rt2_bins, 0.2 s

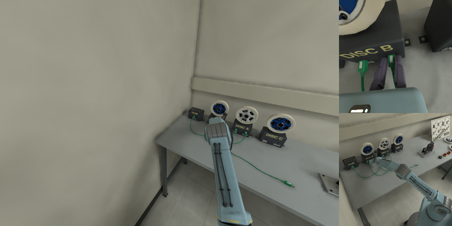R 839 -237 49, 70 -46 -54, -55 -84 0, 18. Base. Camera 31 186 626, 87 1 -50, 1 -100 0

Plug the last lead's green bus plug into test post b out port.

0 128 128 128 128 128 128 160 128 128 128
